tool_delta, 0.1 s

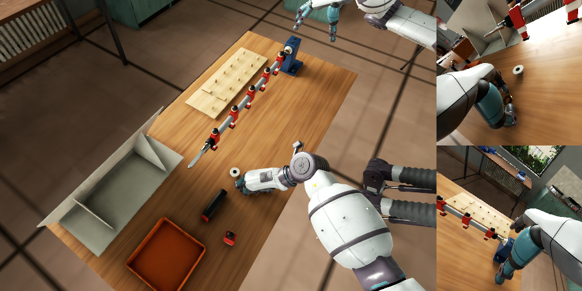R 371 555 870, 0 100 0, -82 0 57, 119, tips 21 -14 152, 30 130 154, 6 130 155. L 131 820 332, -4 100 0, 100 4 2, 19, tips 24 -30 133, 25 -83 135, 9 -55 84. Camera 1619, 1 84 54, 100 -1 0

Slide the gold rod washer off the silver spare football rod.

R500500500 L500500500500500500503t500502500i500498500m500500507
